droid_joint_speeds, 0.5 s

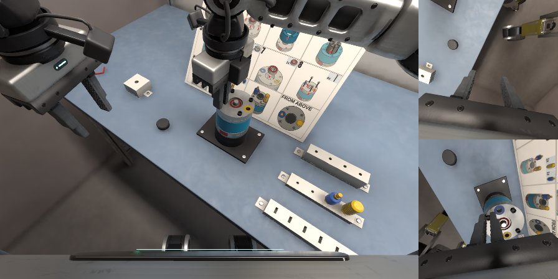R joints 85 20 -81 102 -95 98 33, 401 -25 143, 2 0 -100, 75 -66 2, 9. L joints 106 59 -92 132 -75 94 -38, 313 199 195, 0 0 -100, -93 36 0, 50. Torso joints 380. Base. Head 0 57. Camera 110 0 440, 54 0 -84, 0 -100 0

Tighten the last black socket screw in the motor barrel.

[-0.01, -0.01, 0.01, -0.01, 0.00, 0.01, 0.40, 0.95, 0.00, 0.00, 0.00, 0.00, 0.00, 0.00, 0.00, 0.54, 0.000, 0.000, 0.000, 0.000, 0.00, 0.00]
